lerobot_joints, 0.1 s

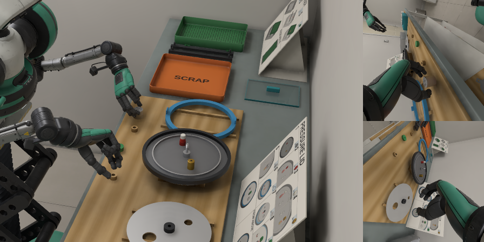R joints 110 98 -92 129 102 -48 -62, 457 -297 218, 63 -14 -77, 22 98 0, 27, tips 15 25 125, 24 68 125, 6 68 125, -10 40 66, -22 39 60. L joints -16 29 23 135 72 -75 -93, 393 260 47, 65 2 -76, -2 100 1, 44, tips 15 -17 124, 24 -77 126, 6 -76 125, -10 -40 66, -21 -39 60. Torso joints 255. Base. Camera 781 -1453 1149, -11 83 -55, 98 17 6
{"right_j1.pos": 109.6, "right_j2.pos": 98.2, "right_j3.pos": -92.1, "right_j4.pos": 128.5, "right_j5.pos": 101.9, "right_j6.pos": -47.8, "right_j7.pos": -62.5, "right_grip.pos": 29, "right_thumb_x.pos": 14.8, "right_thumb_y.pos": 25.4, "right_thumb_z.pos": 124.7, "right_index_x.pos": 23.8, "right_index_y.pos": 68.0, "right_index_z.pos": 125.1, "right_middle_x.pos": 6.4, "right_middle_y.pos": 67.7, "right_middle_z.pos": 125.0, "right_ring_x.pos": -10.0, "right_ring_y.pos": 40.1, "right_ring_z.pos": 65.8, "right_little_x.pos": -21.5, "right_little_y.pos": 38.8, "right_little_z.pos": 59.7, "left_j1.pos": -16.3, "left_j2.pos": 29.0, "left_j3.pos": 23.4, "left_j4.pos": 134.5, "left_j5.pos": 71.9, "left_j6.pos": -75.1, "left_j7.pos": -93.4, "left_grip.pos": 46, "left_thumb_x.pos": 15.1, "left_thumb_y.pos": -17.3, "left_thumb_z.pos": 124.1, "left_index_x.pos": 23.6, "left_index_y.pos": -76.7, "left_index_z.pos": 125.7, "left_middle_x.pos": 6.1, "left_middle_y.pos": -76.2, "left_middle_z.pos": 125.4, "left_ring_x.pos": -9.9, "left_ring_y.pos": -40.3, "left_ring_z.pos": 66.0, "left_little_x.pos": -20.8, "left_little_y.pos": -39.2, "left_little_z.pos": 59.6, "t1.pos": 254.8, "forward.pos": 0.0, "left.pos": 0.0, "turn_left.pos": 0.0}

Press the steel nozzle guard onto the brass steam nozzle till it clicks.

{"right_j1.pos": 109.7, "right_j2.pos": 98.2, "right_j3.pos": -92.0, "right_j4.pos": 128.5, "right_j5.pos": 102.0, "right_j6.pos": -47.9, "right_j7.pos": -62.5, "right_grip.pos": 28, "right_thumb_x.pos": 14.9, "right_thumb_y.pos": 25.4, "right_thumb_z.pos": 124.8, "right_index_x.pos": 23.8, "right_index_y.pos": 68.1, "right_index_z.pos": 125.1, "right_middle_x.pos": 5.9, "right_middle_y.pos": 67.6, "right_middle_z.pos": 125.3, "right_ring_x.pos": -10.2, "right_ring_y.pos": 40.4, "right_ring_z.pos": 65.9, "right_little_x.pos": -20.6, "right_little_y.pos": 38.6, "right_little_z.pos": 59.7, "left_j1.pos": -16.3, "left_j2.pos": 27.9, "left_j3.pos": 22.9, "left_j4.pos": 133.8, "left_j5.pos": 71.2, "left_j6.pos": -74.9, "left_j7.pos": -94.7, "left_grip.pos": 46, "left_thumb_x.pos": 15.1, "left_thumb_y.pos": -17.2, "left_thumb_z.pos": 124.1, "left_index_x.pos": 23.5, "left_index_y.pos": -76.9, "left_index_z.pos": 125.7, "left_middle_x.pos": 6.1, "left_middle_y.pos": -76.4, "left_middle_z.pos": 125.5, "left_ring_x.pos": -10.3, "left_ring_y.pos": -40.4, "left_ring_z.pos": 66.2, "left_little_x.pos": -21.2, "left_little_y.pos": -39.3, "left_little_z.pos": 59.1, "t1.pos": 253.8, "forward.pos": 0.0, "left.pos": 0.0, "turn_left.pos": 0.0}
